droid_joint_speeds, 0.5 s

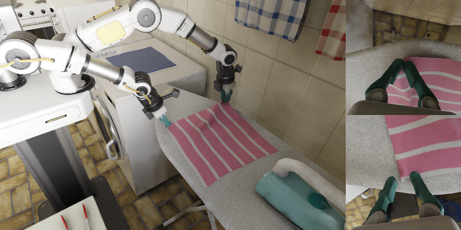R joints -74 70 -2 52 10 35 159, 229 423 914, 5 38 -92, 100 -4 4, 24. L joints 67 60 -2 66 1 46 16, 263 693 929, 4 13 -99, 100 -9 3, 2. Torso joints 726. Camera 787 108 1463, -66 41 -63, 54 84 -1

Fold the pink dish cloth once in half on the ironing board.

[0.02, 0.21, 0.02, -0.26, 0.01, 0.03, -0.03, 0.67, 0.00, 0.00, 0.00, -0.01, 0.00, 0.00, 0.00, 1.00, 0.000]
